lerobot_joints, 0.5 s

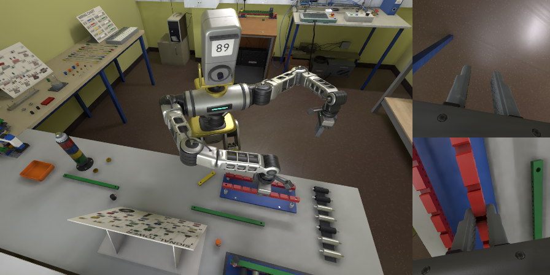R joints 93 -9 -98 67 -85 83 9, 434 113 867, 1 -1 -100, 92 -40 1, 16. L joints 97 121 -86 122 -88 100 -114, 200 499 927, 0 0 -100, -90 43 0, 29. Torso joints 345. Base. Camera 779 -160 1665, -66 9 -74, 18 98 -4
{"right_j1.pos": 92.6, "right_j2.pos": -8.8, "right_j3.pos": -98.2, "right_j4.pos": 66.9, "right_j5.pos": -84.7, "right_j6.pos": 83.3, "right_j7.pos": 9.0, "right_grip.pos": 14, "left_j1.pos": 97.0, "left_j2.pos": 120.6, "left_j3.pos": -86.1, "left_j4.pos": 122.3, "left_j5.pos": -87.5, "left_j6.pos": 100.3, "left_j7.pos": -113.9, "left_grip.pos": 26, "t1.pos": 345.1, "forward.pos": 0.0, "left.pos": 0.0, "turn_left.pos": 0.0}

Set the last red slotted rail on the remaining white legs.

{"right_j1.pos": 91.6, "right_j2.pos": -8.9, "right_j3.pos": -98.9, "right_j4.pos": 66.7, "right_j5.pos": -85.3, "right_j6.pos": 82.4, "right_j7.pos": 9.0, "right_grip.pos": 0, "left_j1.pos": 97.0, "left_j2.pos": 120.6, "left_j3.pos": -86.1, "left_j4.pos": 122.3, "left_j5.pos": -87.5, "left_j6.pos": 100.3, "left_j7.pos": -113.9, "left_grip.pos": 26, "t1.pos": 345.0, "forward.pos": -0.1, "left.pos": 0.0, "turn_left.pos": 0.0}
